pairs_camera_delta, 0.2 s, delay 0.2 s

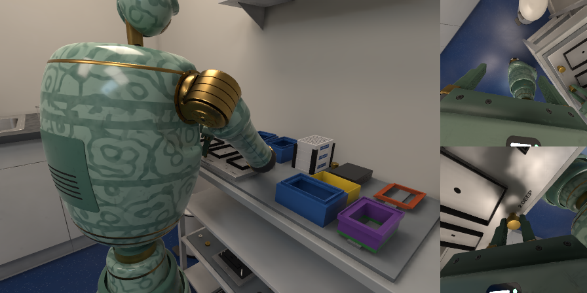R -62 21 976, -25 90 36, -16 33 -93, 26. L -348 -192 1093, -1 94 33, 96 10 -25, 110. Base. Camera 400, 1 -94 -33

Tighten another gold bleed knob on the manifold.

R: position x=+0 y=+0 z=+0 rotation rx=-0.5 ry=+0.8 rz=-2.3 grip=+10 | L: position x=+0 y=+0 z=+0 | base forward=+0 left=+0 turn_left=+0.0
